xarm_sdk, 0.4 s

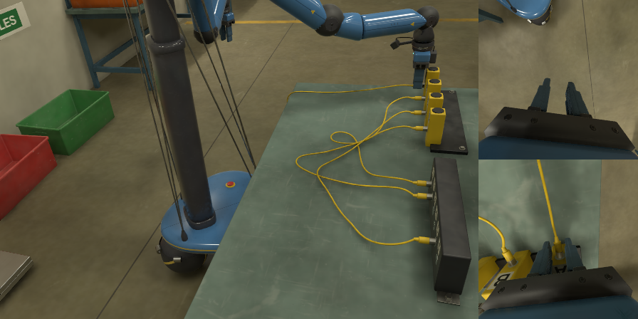R 649 -394 858, 0 0 -100, 65 76 0, 28. L 275 504 861, 0 1 -100, -41 91 1, 32. Base. Camera -391 -1470 1530, 26 79 -55, 92 -38 -10
right.set_servo_cartesian([648.9, -393.6, 858.2, -180.0, 0.3, 139.5])
right.set_gripper_position(249)
left.set_servo_cartesian([275.3, 504.1, 860.7, 179.5, 0.5, -156.1])
left.set_gripper_position(293)
base.move(0.0, 0.0, 0.0)

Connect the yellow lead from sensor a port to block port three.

right.set_servo_cartesian([647.6, -393.0, 859.5, -180.0, 0.3, 139.5])
right.set_gripper_position(340)
left.set_servo_cartesian([274.9, 504.5, 860.5, 179.5, 0.5, -156.1])
base.move(-0.1, 0.1, 0.0)
